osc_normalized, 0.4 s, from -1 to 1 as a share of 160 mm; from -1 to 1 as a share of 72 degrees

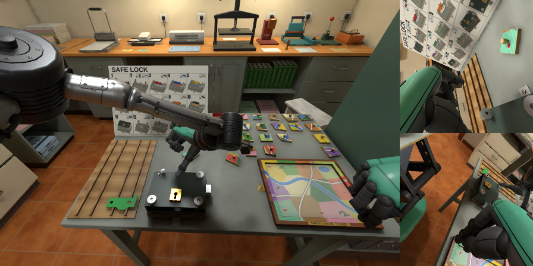R 295 -262 1002, 0 0 -100, -3 100 0, 0, tips 15 53 121, 23 46 124, 5 40 119, -10 41 62, -21 40 56. L 462 124 924, -24 59 -77, -93 -38 0, 71, tips 15 12 123, 16 -104 124, 6 -44 75, -10 -41 66, -21 -39 60. Base. Head 6 34. Camera 142 10 1307, 75 9 -65, 11 -99 -1

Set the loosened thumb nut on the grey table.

[0.000, 0.000, 0.000, 0.000, 0.000, 0.000, 1.00, 0.003, 0.017, -0.007, -0.003, -0.005, -0.001, 0.000, -0.004, -0.001, -0.003, 0.000, 0.008, -0.003, -0.001, 0.010, -0.004, 0.019, -0.022, 0.000, 0.000, 0.000, -0.25, 0.000, -0.050, 0.006, -0.009, 0.047, 0.008, 0.000, 0.000, 0.000, 0.000, 0.000, 0.000, 0.000, 0.000, 0.000, 0.000, 0.000, 0.000, 0.000, 0.000]
